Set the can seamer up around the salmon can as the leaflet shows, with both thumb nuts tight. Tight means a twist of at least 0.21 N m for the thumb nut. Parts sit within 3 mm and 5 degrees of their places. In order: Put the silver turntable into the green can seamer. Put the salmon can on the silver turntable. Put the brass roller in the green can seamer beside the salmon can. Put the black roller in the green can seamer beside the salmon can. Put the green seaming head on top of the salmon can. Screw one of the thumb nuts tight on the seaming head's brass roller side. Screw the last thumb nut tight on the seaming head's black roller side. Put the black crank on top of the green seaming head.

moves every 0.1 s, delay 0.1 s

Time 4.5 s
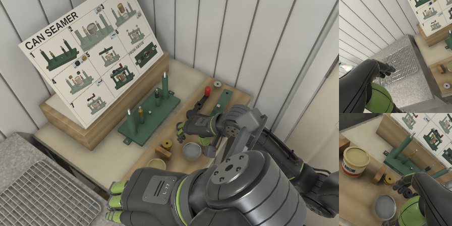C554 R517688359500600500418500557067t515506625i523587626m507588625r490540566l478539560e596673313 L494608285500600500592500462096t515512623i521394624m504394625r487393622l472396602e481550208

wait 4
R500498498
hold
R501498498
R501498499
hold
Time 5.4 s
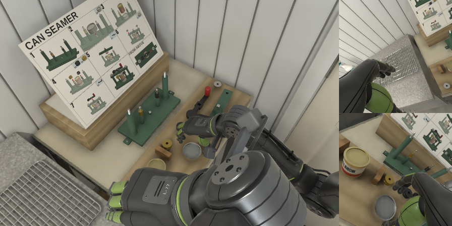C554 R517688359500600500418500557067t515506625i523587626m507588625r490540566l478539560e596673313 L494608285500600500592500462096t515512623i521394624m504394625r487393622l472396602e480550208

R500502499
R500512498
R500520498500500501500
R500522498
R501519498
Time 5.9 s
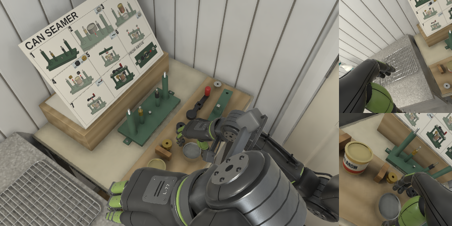C554 R517695359500600500418500557067t515506625i523587626m507588625r490540566l478539560e598674310 L494608285500600500592500462096t515512623i521394624m504394625r487393622l472396602e480550208

R501510499
hold
hold
Rt500501500i500498500m500498500
Rt500503500i500496500m500495500
Ri500496500
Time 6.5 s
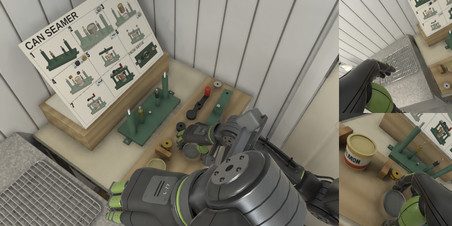C554 R517698359499600500418500557064t515506625i523586626m507586625r490540566l478539560e599674309 L494608285500600500592500462096t515512623i521394624m504394625r487393622l472396602e480550208

Rt500503500i500496500m500495500
Rt500503500i500496500m500499500
Rt500503500i500495500
Rt500503500i500501500m500501500
Rt500503500i500501500
Rt500504500i500497500m500497500
R500498499t500512499i500492500m499493499r500500497l501500498
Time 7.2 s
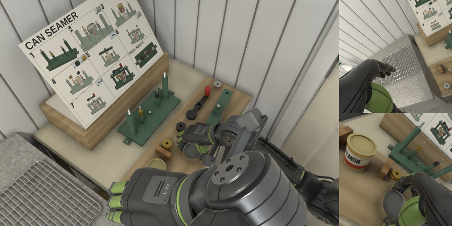C554 R517698359499600500418499557056t515511625i524582626m507583626r490540566l478539560e599674309 L494608285500600500592500462096t515512623i521394624m504394625r487393622l472396602e480550208

Rt501519497i499489499m499490498
Rt501519497r500500497l501501497
Rt501521497i499488498m500489498r500500497l501501497
Rr500500497
Rr500500497l500500498
R500491500500497500500r500500497l500500498
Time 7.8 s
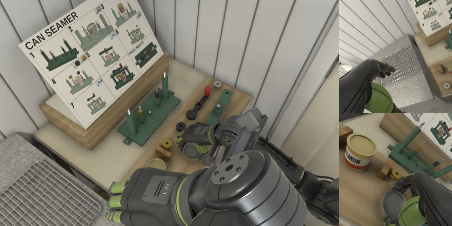C554 R517698359499600500418500557053t515512625i524580625m506581625r490540561l479540555e599674309 L494608285500600500592500462096t515512623i521394624m504394625r487393622l472396602e480550208

R498482503500493500500
R493475511500488500500r500501497l500501498
R487471521500485500500
R484469527500483500500
R483469528500483500500r500501499l500501498
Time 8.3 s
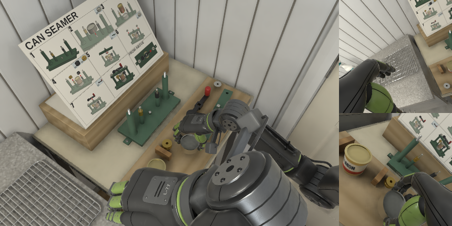C554 R513688366500600500409500541053t515512625i524580625m506580625r490541557l478541552e594669326 L494608285500600500592500462096t515512623i521394624m504394625r487393622l472396602e480550208

R483469527501483500500
R484470526501483500500e476477536
R484470527500483500500r499502499e473475533
R483471527500483500500
R482475526501484500500
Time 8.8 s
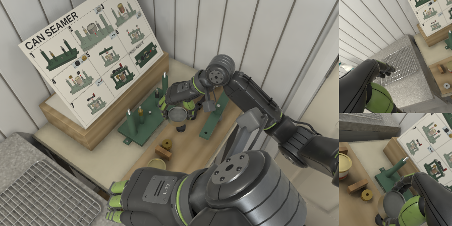C554 R502671383501600500400501505053t515512625i524580625m506580625r490543556l478542551e581655346 L494608285500600500592500462096t515512623i521394624m504394625r487393622l472396602e480549208

R480481524501487501500
R474490525500492501500
R467500528
R467514525
R472528519
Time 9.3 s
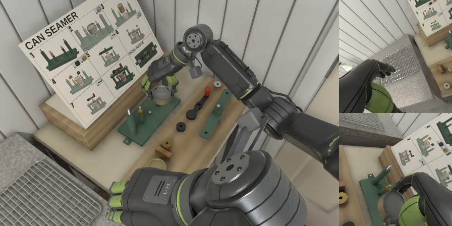C554 R488668397500600499400500491053t515512625i524580625m506580625r490543556l478542551e562642354 L494608285500600500592500462096t515512623i521394624m504394625r487393622l472396602e480549208

R483538511
R493545504
R499542500
R501532498
R501518497
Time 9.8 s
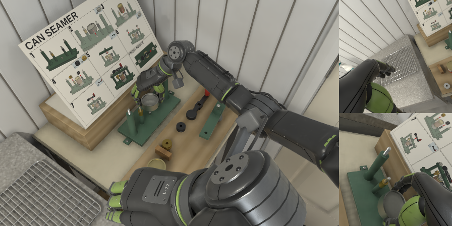C554 R482689401500600499400500491053t515512625i524580625m506580625r490543556l478542551e556642351 L494608285500600500592500462096t515512623i521394624m504394625r487393622l472396602e481549208

R501506497
hold
R501498499501500500500
hold
R499498497
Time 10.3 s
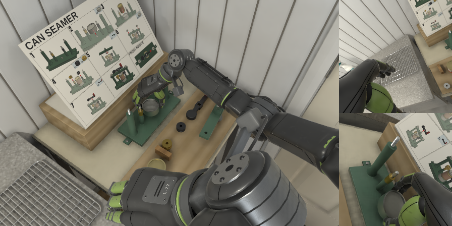C554 R482693401500600500400500491053t515512625i524580625m506580625r490543556l478542551e556643351 L494608285500600500592500462096t515512623i521394624m504394625r487393622l472396602e480549208

R498499495501500500500
R497500494
R498501496501500500500
R500502498
R501503498
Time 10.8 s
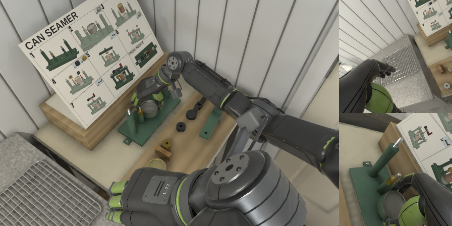C554 R481694400500600502400500491053t515512625i524580625m506580625r490543556l478542551e556644350 L494608285500600500592500462096t515512623i521394624m504394625r487393622l472396602e480549208

R501504498
R501504498
R500503499
R500503499
R500502498
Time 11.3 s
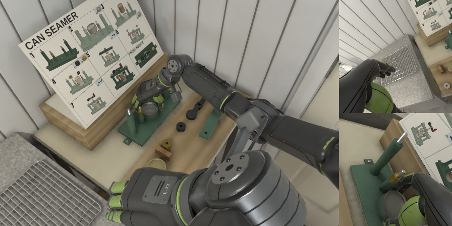C554 R481697400500600501400500491053t515512625i524580625m506580625r490543556l478542551e555644349 L494608285500600500592500462096t515512623i521394624m504394625r487393622l472396602e480549208

R501501498
hold
hold
R500499498t501511499i499494500m501495499
R500498498t500501500i500500501m500500501
Rt500498500i500502500m500502500
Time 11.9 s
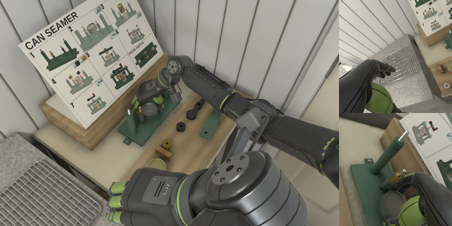C554 R481697400500600502400500491054t515511625i524580625m506580625r490543556l478542551e555644349 L494608285500600500592500462096t515512623i521394624m504394625r487393622l472396602e480549208

R501496498t500497500i500504500m500504500
R501484498500502500500t500495500i500508500m500507500r500499502l500499501
R501470498500503500500t500495500i500506500m500506500r501497503l501498505
R501458498500505500500t500498500r500499505l500499504
R502451495500506500500r500499503l501498504
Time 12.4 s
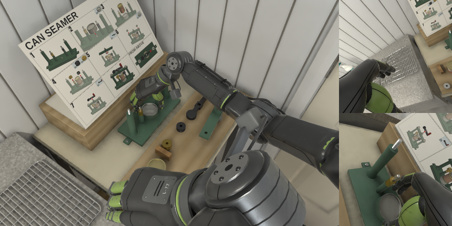C554 R480686399500600501400500496068t515505625i524588626m506588626r490541559l478540554e558644351 L494608285500600500592500462096t515512623i521394624m504394625r487393622l472396602e480549208

R503449487500506500500r500501505l501499504
R504454477499507499500r500499505l501499504
R505465465499508499500
R506478455499508500500r500500502
R506490448499507500500r500500501l500500501e511524483
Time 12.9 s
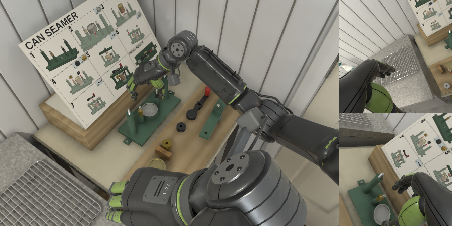C554 R483665385501600501401500510068t515505625i524588626m506588626r490540565l479539559e565649349 L494608285500600500592500462096t515512623i521394624m504394625r487393622l472396602e480549208

R507499446499507500500e509524480
R507504446499506500500e509523479
R507504447499506500500
R507505447499506499500
R506508448499506499500
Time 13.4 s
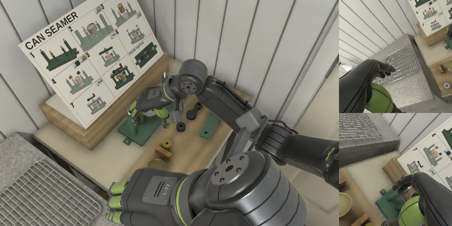C554 R486666360500600501402500522068t515506625i524588626m506588626r490540566l479539560e570661338 L494608285500600500592500462096t515512623i521394624m504394625r487393622l472396602e481550208

R505517453499506500500
R505526461499507500500
R504529475500505500500
R502525489500503500500
R501515496
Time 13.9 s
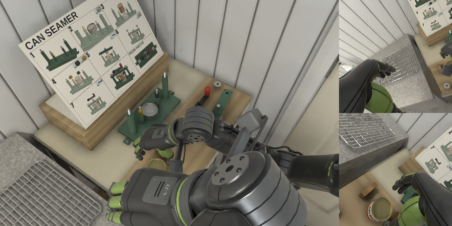C554 R489678340500600500405500532068t515505625i524588626m506588626r490540566l479539560e577669326 L494608285500600500592500462096t515512623i521394624m504394625r487393622l472396602e481550208

hold
R500499499
hold
R500500499i500501500
R501509500t500505500i499498500m500497500l500500499
R502518501t500502500m500498500l500501500
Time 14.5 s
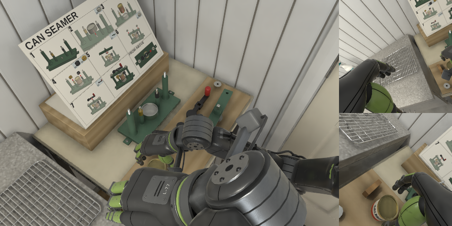C554 R489682340500600500406500533068t515506625i524588626m506588626r490540566l479539560e578670325 L494608285500600500592500462096t515512623i521394624m504394625r487393622l472396602e481550208

R501521501501501501500t500507500i500497500m500496499l500500499
R500519500t500499500i500499500m500500499l501500500
R501511499500500500500m500501500
R501503498i500501500
hold
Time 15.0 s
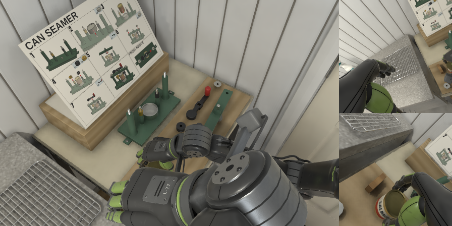C554 R489691341500600500406500534063t515508625i523585626m506586625r490540566l479539559e582671323 L494608285500600500592500462096t515512623i521394624m504394625r487393622l472396602e481550208

hold
Rt500504500i500496500m500495500
hold
R500498499t500504500i500496500m500495500
Rt500504500i500495500m500495500
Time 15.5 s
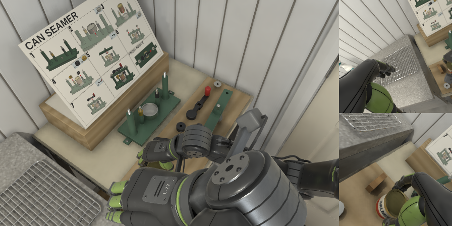C554 R489691341500600500406500534055t515511625i524582626m506581625r490540566l479539559e582671323 L494608285500600500592500462096t515512623i521394624m504394625r487393622l472396602e481550208

Rt500504500m500495500
Ri500495500m500495500
Rt500504500i500495500m501500500
Rt500499500i500499500m500499500
Rt500507499i500497499m500496499r500500499
Rt501515498i499493499m499492498r500500497l500500498
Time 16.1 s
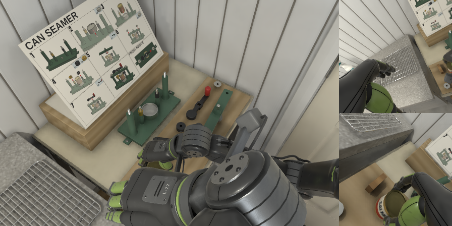C554 R489691341500600500406500534049t515514625i524578626m506578626r490540566l479539559e581671323 L494608285500600500592500462096t515512623i521394624m504394625r487393622l472396602e481550208

Rt501521496i499490498m500489497
Rr500500497l501500497
Rt501521496i499489498m500488497r500500497
Rt501520496l501501497
R501496499r500500497
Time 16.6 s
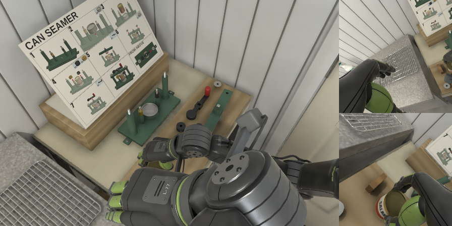C554 R489691341500600500406500534046t515516624i524577625m506577625r490540561l480539555e581671323 L494608285500600500592500462096t515512623i521394624m504394625r487393622l472396602e481550208

R501485500l500500498
R501472503500499500500r500501497l500500498
R503464513500498500500
R505462525501498500500
R507473537501497500500r499501498l500501499
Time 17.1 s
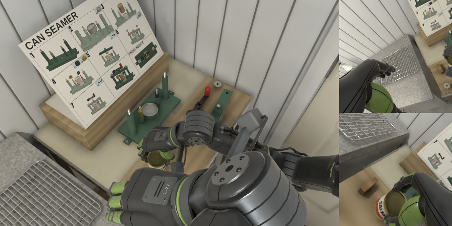C554 R490678347500600500405500531046t515516624i524576625m506577625r490541558l479540553e578667330 L494608285500600500592500462096t515512623i521394624m504394625r487393622l472396602e481550208

R509486545500497500500
R510492550e504487519
R511495550500498501500r500502499l500501499
R510496550
R508497548501498500500
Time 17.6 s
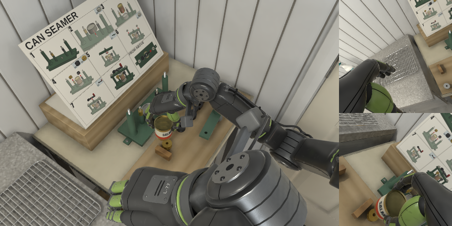C554 R495674374500600500404500527046t515516624i524576625m506577625r490543556l478541551e580659341 L494608285500600500592500462096t515512623i521394624m504394625r487393622l472396602e480549208

R499499548
R487502546
R474506538
R467509530
R473513518
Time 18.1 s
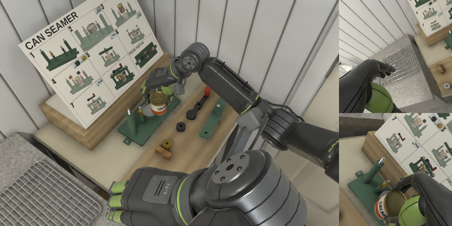C554 R486677397500600499403500526046t515516624i524576625m506577625r490543556l478542551e567649349 L494608285500600500592500462096t515512623i521394624m504394625r487393622l472396602e480549207

R484515508
R494510502
R499502500
hold
hold
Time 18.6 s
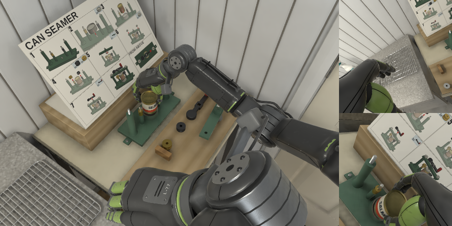C554 R482682400500600500403500526046t515516624i524576625m506577625r490543556l478542551e562648349 L494608285500600500592500462096t515512623i521394624m504394625r487393622l472396602e481549208

hold
hold
R500498497
R500497497
hold
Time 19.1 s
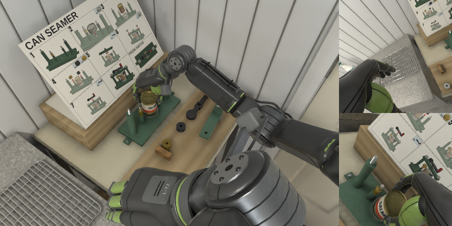C554 R481682400500600500403500526046t515516624i524576625m506577625r490543556l478542551e562648349 L494608285500600500592500462096t515512623i521394624m504394625r487393622l472396602e480549208

hold
hold
R500499499500499500500
R499500499500499499500
R499501499500500499500
R500502499
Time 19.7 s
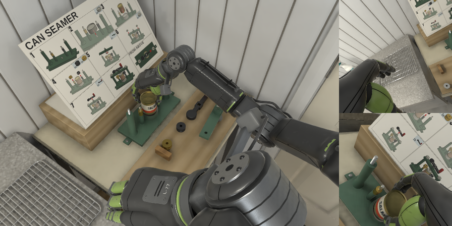C554 R481683400501600500403501525046t515516624i524576625m506577625r490543556l478542551e561648349 L494608285500600500592500462096t515512623i521394624m504394625r487393622l472396602e480549208

R501503499
R501504499
R501503499
R501503498
R500502498
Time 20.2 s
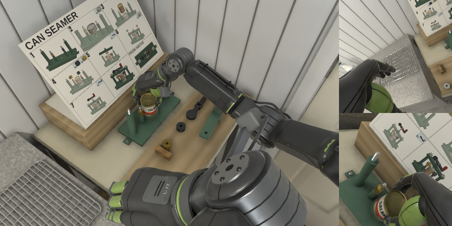C554 R481685400501600500403501525046t515516624i524576625m506577625r490543556l478542551e561648349 L494608285500600500592500462096t515512623i521394624m504394625r487393622l472396602e480549208

hold
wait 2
R500500498t501511499i499495500m500495499
R500498498t500501500i500501500m500500501
Rt500498500i500502500m500502500
R500496498t500496500i500504500m500504500
